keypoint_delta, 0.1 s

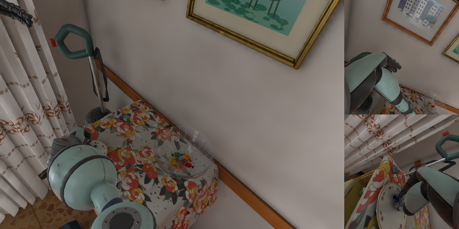R -237 627 441, 34 88 32, -53 -10 84, 3, tips 14 33 123, 16 59 125, 7 44 68, -10 40 59. L -405 245 543, 80 50 -34, -40 1 -92, 96, tips 15 12 123, 21 -106 124, 4 -106 125, -13 -107 122. Camera 1527, 7 70 71, 100 -10 0

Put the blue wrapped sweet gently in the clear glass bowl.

R506487499498500505503501497t502509498i501492498m500500498r500501497 L500500500500500501500500501
